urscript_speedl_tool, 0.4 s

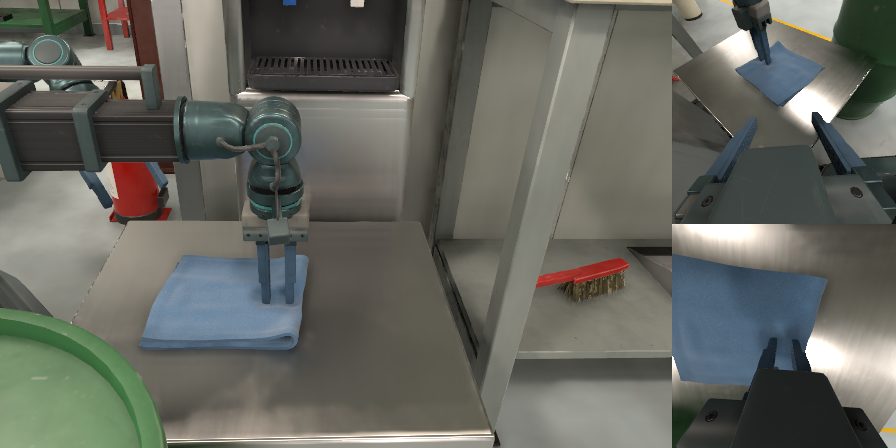R -66 463 573, -1 100 0, 100 1 4, 20. L -295 378 711, 57 64 -51, -67 0 -74, 80. Camera 909, 2 52 85, 100 -3 0

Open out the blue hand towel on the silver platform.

speedl(in_tool([0.001, 0.083, 0.000, 0.00, 0.00, 0.00]), a=5) # right
rq_move(190) # right
speedl(in_tool([0.000, 0.000, 0.000, 0.00, 0.00, 0.00]), a=5) # left
rq_move(0) # left
